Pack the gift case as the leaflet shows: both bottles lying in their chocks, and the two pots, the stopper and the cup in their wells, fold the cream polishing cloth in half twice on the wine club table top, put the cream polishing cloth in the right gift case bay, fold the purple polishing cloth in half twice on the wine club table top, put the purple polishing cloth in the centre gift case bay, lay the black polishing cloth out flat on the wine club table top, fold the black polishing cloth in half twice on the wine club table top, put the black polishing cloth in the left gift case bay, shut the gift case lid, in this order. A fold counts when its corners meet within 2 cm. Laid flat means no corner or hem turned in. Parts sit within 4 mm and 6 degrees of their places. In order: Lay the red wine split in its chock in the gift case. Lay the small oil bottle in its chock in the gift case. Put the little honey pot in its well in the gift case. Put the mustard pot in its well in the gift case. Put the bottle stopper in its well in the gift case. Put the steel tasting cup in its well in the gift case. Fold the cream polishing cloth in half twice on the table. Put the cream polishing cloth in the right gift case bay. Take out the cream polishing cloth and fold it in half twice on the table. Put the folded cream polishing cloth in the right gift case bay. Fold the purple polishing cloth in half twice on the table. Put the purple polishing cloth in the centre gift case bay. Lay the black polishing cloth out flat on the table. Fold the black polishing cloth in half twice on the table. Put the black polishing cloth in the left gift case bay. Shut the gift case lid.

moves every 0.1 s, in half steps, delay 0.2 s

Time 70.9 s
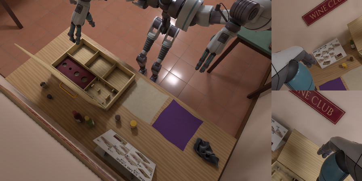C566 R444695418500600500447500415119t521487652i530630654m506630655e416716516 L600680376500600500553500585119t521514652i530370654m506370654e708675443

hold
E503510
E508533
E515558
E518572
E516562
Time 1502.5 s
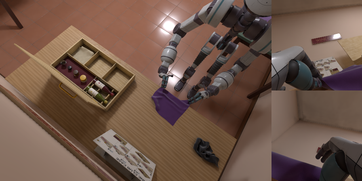C566 R587848410480510403493401491078t522510653i530609655m506609655e636836564 L642843380418542461527588538000t521451654i530437655m506438655e783844479

R507500510489500508500t500503500
R507500510490500507500t499500500i500501500m500499500
R507500510490500507500t500501500i500499500m500497500
R506502508490498507500t500503500i500495500m500495500
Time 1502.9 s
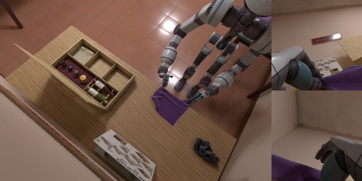C566 R588848412479502402499400498075t522512653i530607655m506607655e637837563 L642843380418542461527588538000t521451654i530437655m506438655e783844479

R505508507491498509500t500504500i500491500
R505508507493500507500t500504500i500490500m500495500
R506508505493500505500t500504500i500496500m500495500
R505506504495500503500i500495500m500495500
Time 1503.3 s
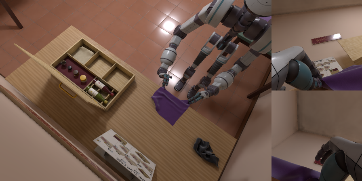C566 R589848414480494402504400505067t522514653i530602655m506602655e637838561 L642843380418542461527588538000t521451654i530437655m506438655e783844479

R501502502497500502500t500503500m500496500
Rt499500500i500498500m500499500
Rt500509499i500494499m500497499
Rt500501500i500500499m500499500
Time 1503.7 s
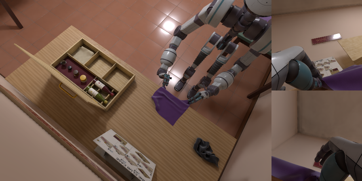C566 R590849415480491402507401508058t522518653i530596655m506597655e638839559 L642843380418542461527588538000t521451654i530437655m506438655e783844479

Rt500503500i500497500m500498500
Rt500498500i500503500m500501500
hold
Rm500501500
R503502500t500502500i500497500m500497500
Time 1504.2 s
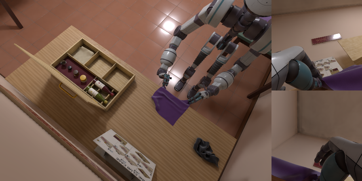C566 R590849415480491402506401508054t521521653i530594654m506596654e638839559 L642843380418542461527588538000t521451654i530437655m506438655e783844479

R508506497t500505500i500496500m500495500
R513510494499498498500t500507500i500494500m500493500
R513510494t500505500
R509508499500500500500t500505500i500494500m500495500
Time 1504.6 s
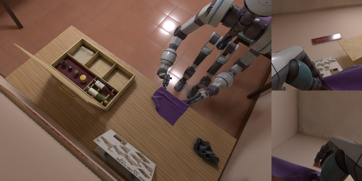C566 R591850415480491402506401508049t522523653i530592654m506593654e638839559 L642843380418542461527588538000t521451654i530437655m506438655e783844479

R506508501t500507500i500493500m500493500
R504508502t500509500i500490500m500490500
R502508499t500510500i500489500m500489500
R499510498t500510500i500489500m500489500
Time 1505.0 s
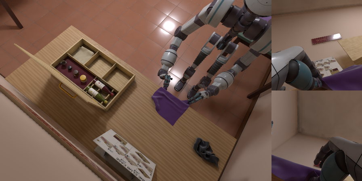C566 R593852414480491402506401508035t522530653i530585654m506585654e639839558 L642843380418542461527588538000t521451654i530437655m506438655e783844479

R498508501t500510500i500491500m500495500
R498508501t500503500i500496500m500495500
R498506501t500503500i500495500m500495500
R500506500t500504500i500495500
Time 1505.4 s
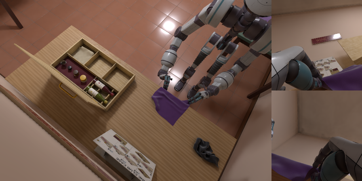C566 R593853414480491402506401508011t522542653i530573655m506574654e639840557 L642843380418542461527588538000t521451654i530437655m506438655e783844479

Rm500495500
Rt500505500i500495500m500495500
Rt499505500i500495500m500495500
Ri500495500m500495500
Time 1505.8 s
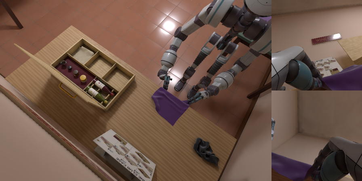C566 R593854414480491402506401508002t522546653i529568655m506568655e639840557 L642843380418542461527588538000t521451654i530437655m506438655e783844479

Rt500506500i500494499m500495500
Rt500507500m500495500
Rt501505499i500496499m500498499
Rt501511497i500492498m500496498
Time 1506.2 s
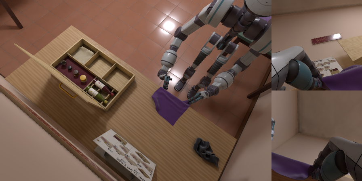C566 R593854414480491402506401508000t521547655i530565656m506564655e639840557 L642843380418542461527588538000t521451654i530437655m506438655e783844479

Rt502516495i499489496m500494497
Rt502518494i499488496m500494497
hold
hold
hold
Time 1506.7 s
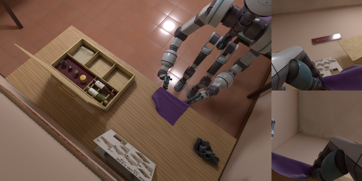C566 R593854414480491402506401508000t521548655i530563655m506562655e639840557 L642843380418542461527588538000t521451654i530437655m506438655e783844479

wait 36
R501494502503500498500
R501488504507500495500
R502484510510500493500 L500498500
R504482512510500490500
R504478512512500489500 L500496500
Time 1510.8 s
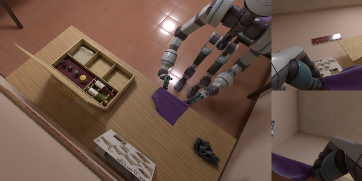C566 R593853414480493402505400506000t521548655i530563655m505562655e640839559 L642843380418542461527588538000t521451654i530437655m506438655e783844479

R504478512513500491500
R504476512515500490500 L500496500
R501474512516500489500 L500494500502500499500
R499472508518500487500 L501490502
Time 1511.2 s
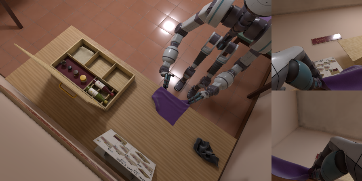C566 R593850417480503402498400497000t521548654i530563655m505562655e641836567 L642843380418542461527588538000t521451654i530437655m506438655e783844479

R496472508519500485500 L501490502500500497500
R496472508520500483500 L500490500502500496500
R496470508521500485500 L499488498
R496472505520500486500 L499488498503500498500
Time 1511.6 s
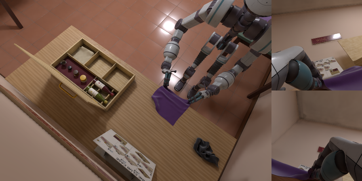C566 R593845419481518403488402484000t521548654i530563655m505562655e641832576 L642841380419543461528588539000t521451654i530437655m506438655e785844477

R495474503519500485500 L499488498505500497500
R494476502520500486500 L499484498507500495500
R493476500518500487500 L497480500508500494500
R492476499518502487500 L498480497508500494500
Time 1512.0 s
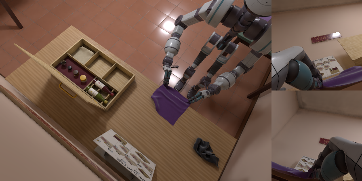C566 R592840420484533407478407470000t521548654i530563655m505562655e639828583 L642839380420546462530586541000t521451654i530437655m506438655e788843472

R493476497518500487500 L498482497508500494500
R495482496513500491500 L499488498507500495500
R496488498508500494500 L500490500
R497496500505502497500 L500496500
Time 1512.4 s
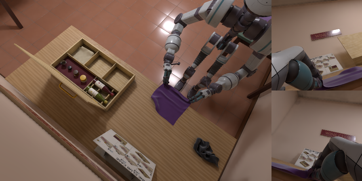C566 R591836420488547412469414458000t521548654i530563655m505562655e638825586 L642835379422551465534582546000t521451654i530437655m506438655e794842462

hold
R500500500500500500500
R500500500
L500500500502500499500
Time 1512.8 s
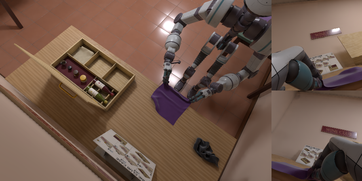C566 R591834420489551415467417455000t521548654i530563655m505562655e638825586 L642834379422553466534581547000t521451654i530437655m506438655e795842459

hold
hold
hold
hold
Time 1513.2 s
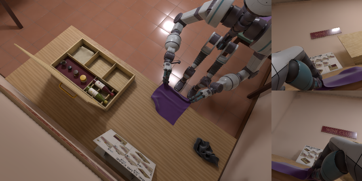C566 R591834420489551414467417455000t521548654i530563655m505562655e637825586 L642834379422553466535581547000t521451654i530437655m506438655e795842458

hold
R499492496505500497500 L499492496503500498500
R497484492509500491500 L497486492508500494500
R495476486515500487500 L496476488513500491500
R494474485520500486500 L496474488515500487500e526474387
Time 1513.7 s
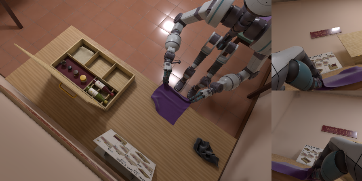C566 R591833419490552415466418454000t521548654i530563655m505562655e637825586 L642833379423554467536580549000t521451654i530437655m506438655e796842457

R493468483520500486500 L496470488517500486500e521470380
R493468483520500486500 L495470489519502485500e509472391
R493470483521500485500 L495468489520502486500e501474404
R492468481521500485500 L495466489518500487500e495472409
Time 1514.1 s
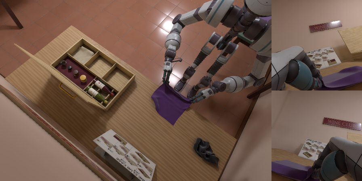C566 R589828416496563423458429444000t521549654i530563655m505562655e633826582 L641828377428564474542571557000t521451654i530437655m506438655e800837436

R492464479521500485500 L493466483517500486500e487470409
R493462476521500485500 L491466477519500485500e479470407
R491458472521500485500 L491460472520500483500e470468404
R488458469521500485500 L491458470522500482500
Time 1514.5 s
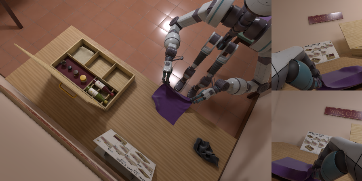C566 R588822412503574433451443434000t521549654i530563655m505562655e626827575 L640822374434573482548559565000t521451654i530436655m506438655e799832418

R487456468521500485500 L489454466523502484500
R489454466523500484500 L489454466523502484500
R488454465523500484500 L489456464522500482500
R489454464520500483500 L486456463522500482500
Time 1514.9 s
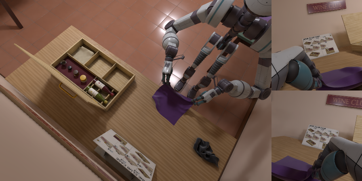C566 R586814407512582445446459427000t521549654i530563655m505562655e613827562 L638814369443582495554542573000t521451654i530436655m506438655e792826400

R488454462519500485500e437482410 L485456461521500485500
R487454460520500486500 L484454460518500487500
R485454457516500489500 L485454457515500487500
R485454454515500490500 L483452455514500488500
